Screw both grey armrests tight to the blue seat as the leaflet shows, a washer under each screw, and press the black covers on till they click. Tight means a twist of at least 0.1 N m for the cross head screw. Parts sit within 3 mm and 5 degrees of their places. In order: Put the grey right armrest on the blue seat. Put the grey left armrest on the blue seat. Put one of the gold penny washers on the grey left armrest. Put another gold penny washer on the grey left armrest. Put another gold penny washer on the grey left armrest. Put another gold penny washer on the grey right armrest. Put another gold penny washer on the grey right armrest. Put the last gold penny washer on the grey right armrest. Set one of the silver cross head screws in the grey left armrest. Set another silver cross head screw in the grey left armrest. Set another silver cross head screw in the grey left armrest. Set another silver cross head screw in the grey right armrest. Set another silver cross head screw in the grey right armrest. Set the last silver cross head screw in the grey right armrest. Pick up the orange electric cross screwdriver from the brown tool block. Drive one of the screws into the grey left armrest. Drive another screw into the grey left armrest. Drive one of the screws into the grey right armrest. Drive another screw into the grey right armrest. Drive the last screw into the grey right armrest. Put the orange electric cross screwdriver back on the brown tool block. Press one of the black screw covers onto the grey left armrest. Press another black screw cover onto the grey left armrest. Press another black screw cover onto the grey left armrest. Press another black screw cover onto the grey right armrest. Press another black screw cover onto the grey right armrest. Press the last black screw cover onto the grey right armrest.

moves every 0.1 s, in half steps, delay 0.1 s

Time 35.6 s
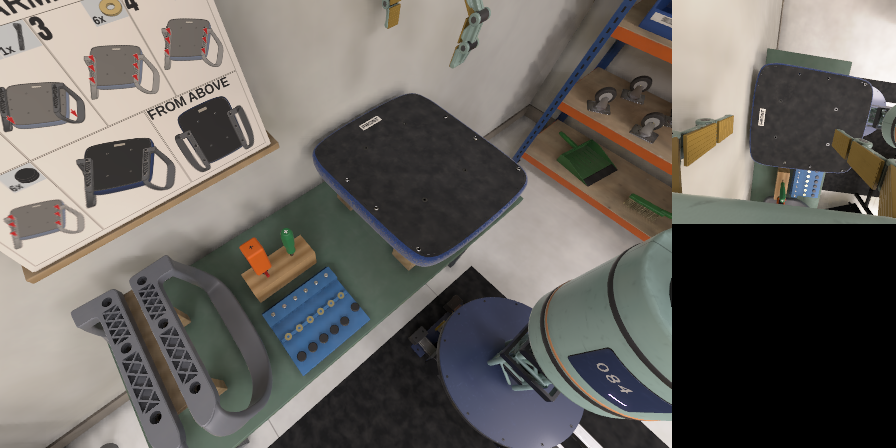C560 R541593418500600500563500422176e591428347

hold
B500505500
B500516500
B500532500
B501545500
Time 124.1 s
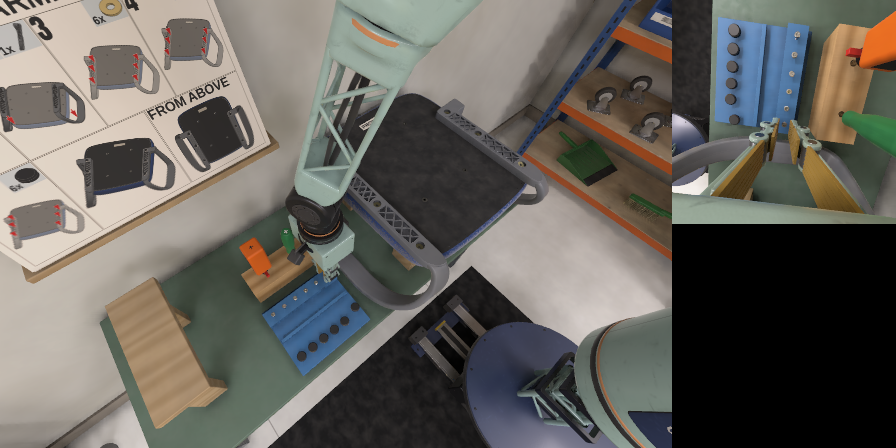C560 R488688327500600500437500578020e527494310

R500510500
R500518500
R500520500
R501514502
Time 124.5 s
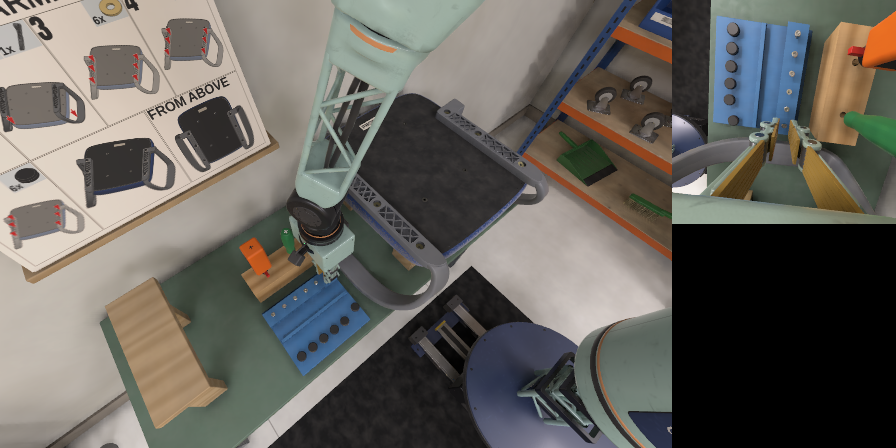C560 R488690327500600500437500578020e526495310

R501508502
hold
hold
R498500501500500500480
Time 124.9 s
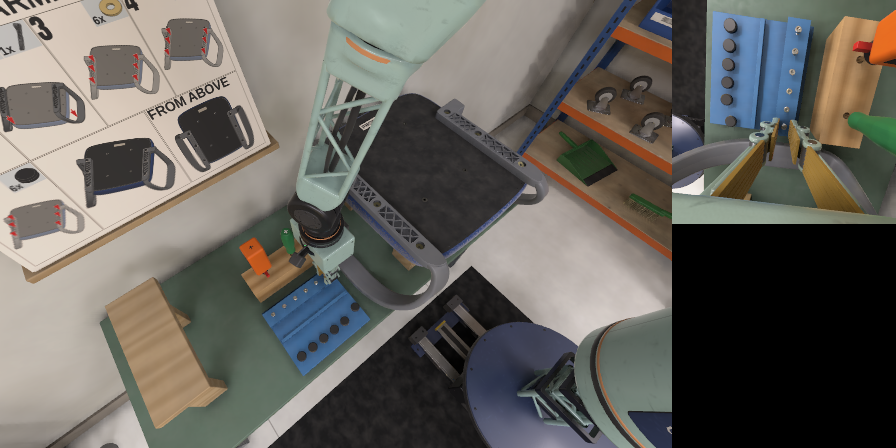C560 R488692327500600500437500578020e525497311

hold
hold
hold
R500500500
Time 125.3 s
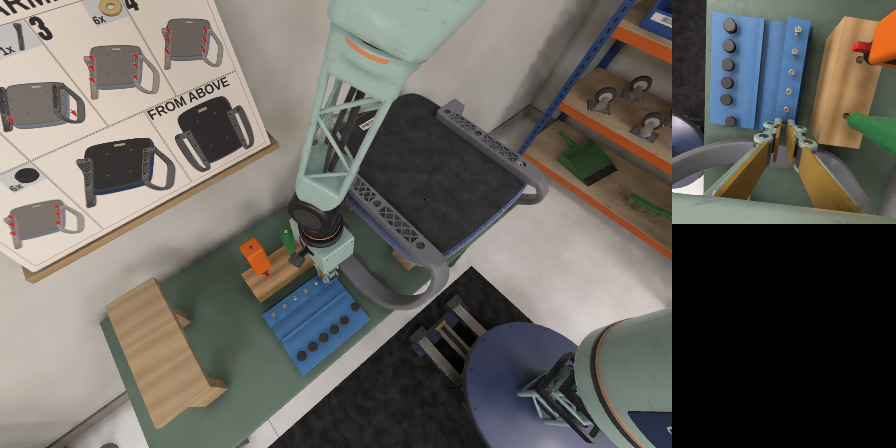C560 R488692327500600500437500578010e525497311

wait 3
R500494500
R500488500
R500480500
R500472500
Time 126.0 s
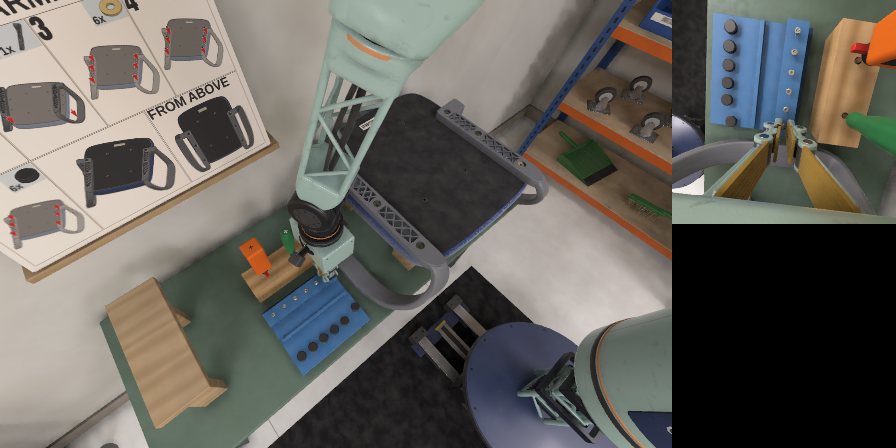C560 R488691327500600500437500578009e526496311

R502460499
R503444503
R509424512
R515408522
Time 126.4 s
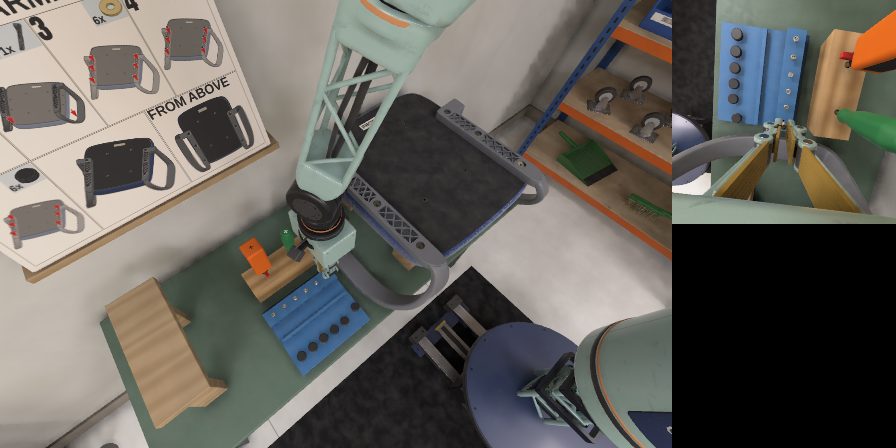C560 R488683327499600500437499578009e529489309

R521400533
R526400539
R528398545
R528398545
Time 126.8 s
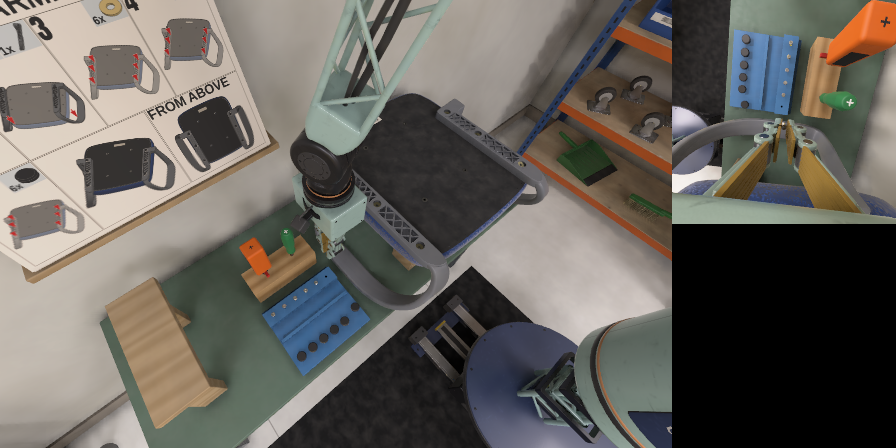C560 R492662333498600500437499578009e541472310

R528400545
R527404549
R525420565
R523438583
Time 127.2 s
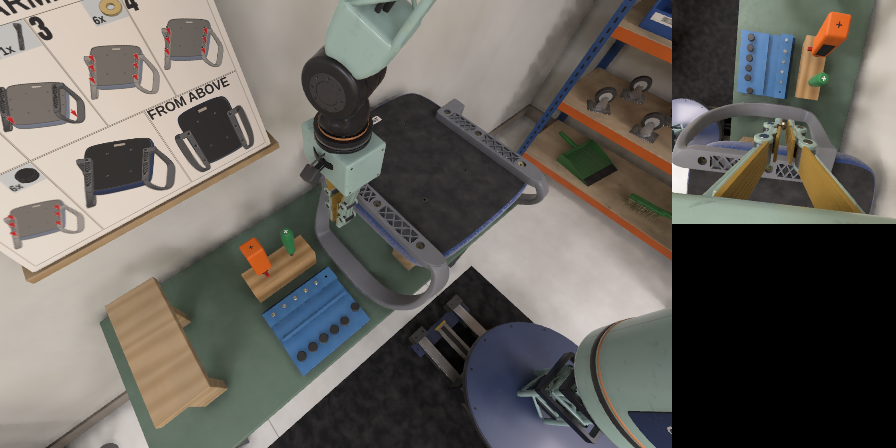C560 R498641343498600500437499578009e555457312

R517468601
R511488607
R504508601502502499500
R504514584
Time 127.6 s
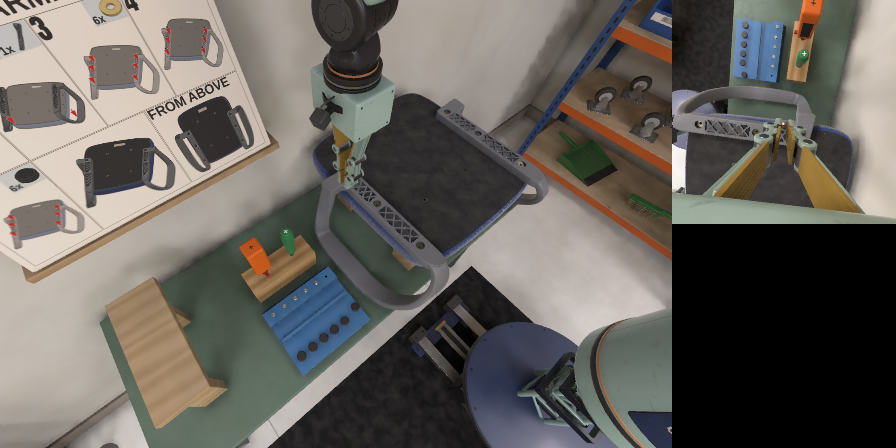C560 R502632363500600498437501578009e563456321

R504526554
R499534526
R499526509
hold
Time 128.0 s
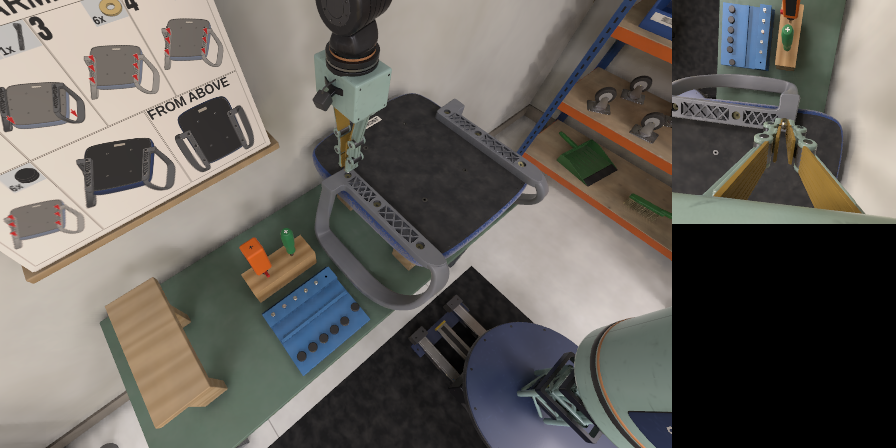C560 R502636375500600498438501578009e562462329

hold
hold
hold
R501506497
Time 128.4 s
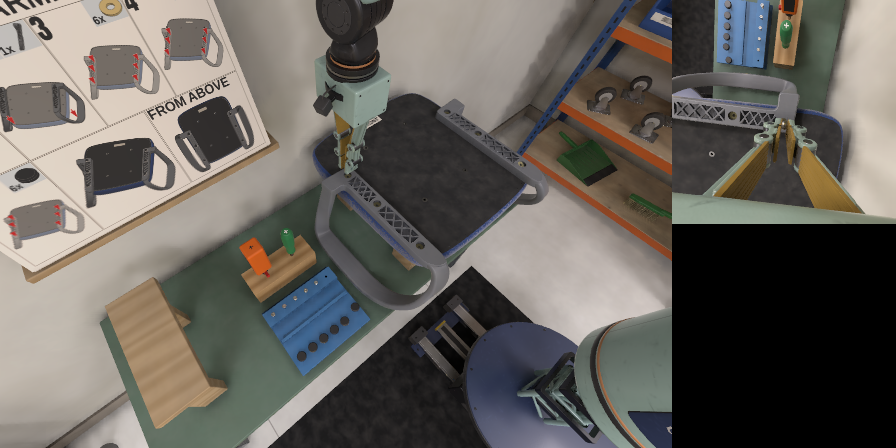C560 R502638376499600500438500578009e562462329

R501510497
R499512498
R500510500
R500510500
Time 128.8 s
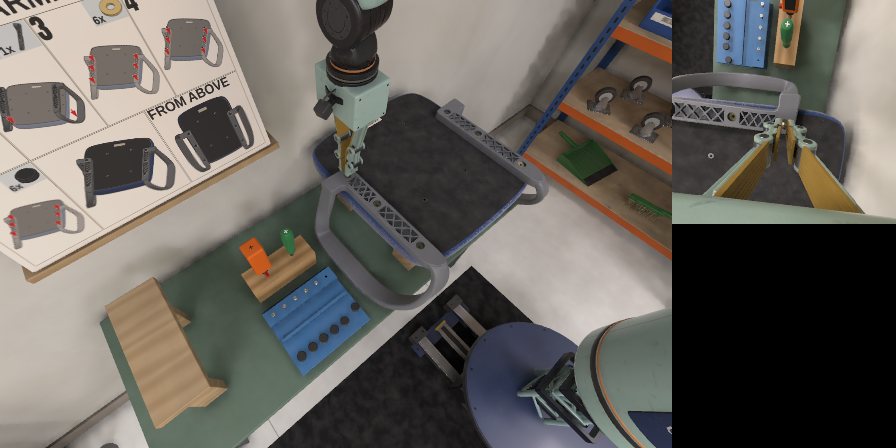C560 R502640375500600500438500578009e561463330

R500510500
R500510500
R500510500
R499510498
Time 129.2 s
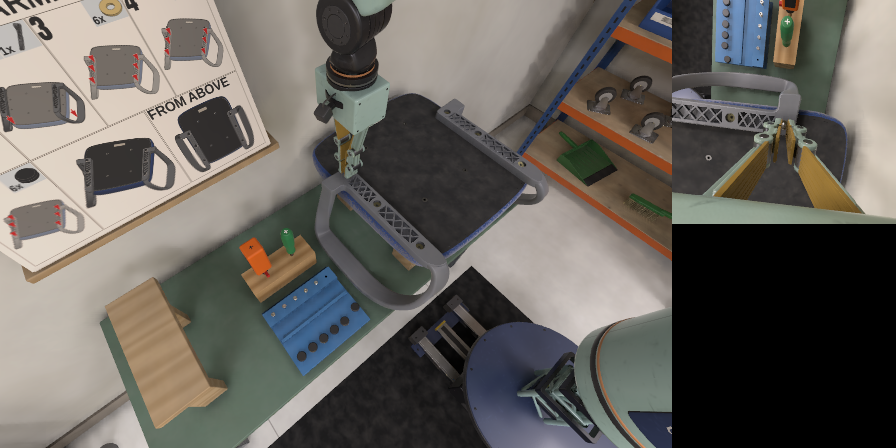C560 R502642375500600500438500578009e560464330

R499508498
R500508500
R501506502500500500515
R500504500500500500510
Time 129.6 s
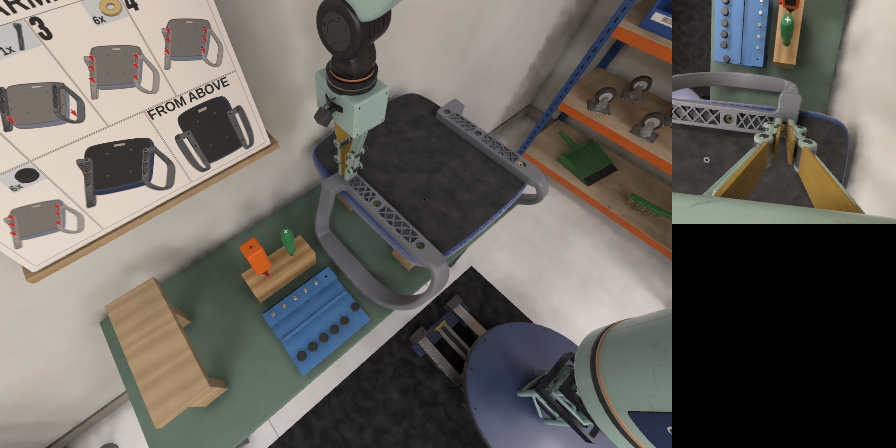C560 R502644375500600500438500578009e559466331

hold
hold
hold
hold
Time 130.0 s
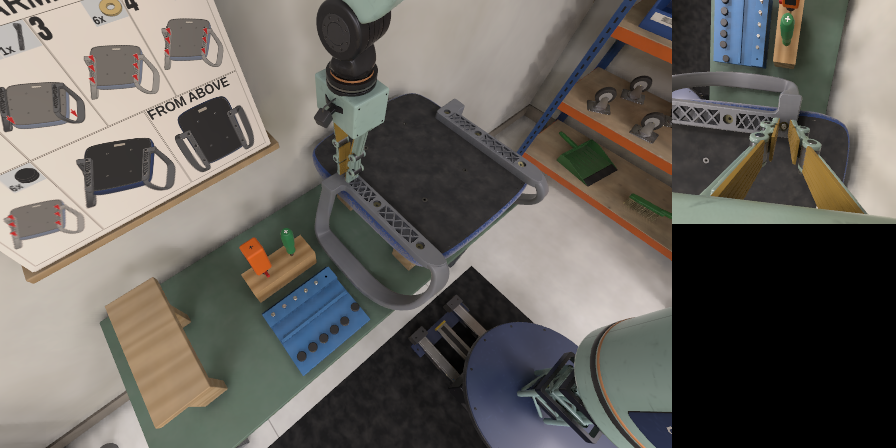C560 R502644375500600500438500578020e559466331

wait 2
R501482497
R500464489
R499464468
R495480446
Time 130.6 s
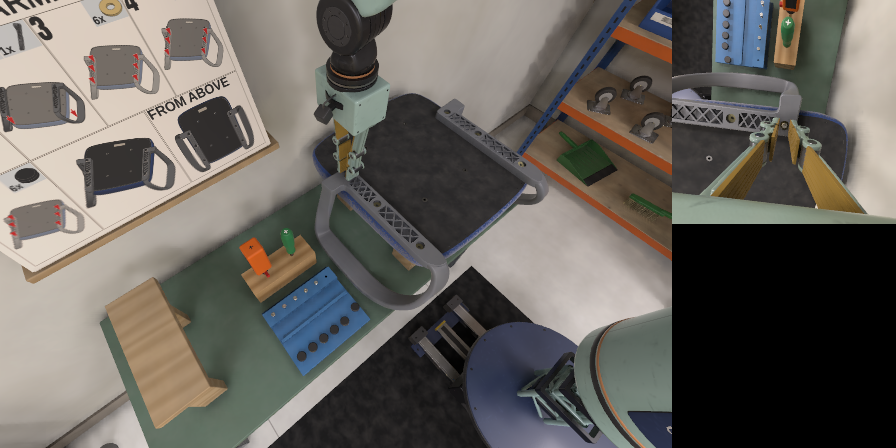C560 R502640374499600500438500578020e561463329

R494492423
R492496407
R488508402
R483524404
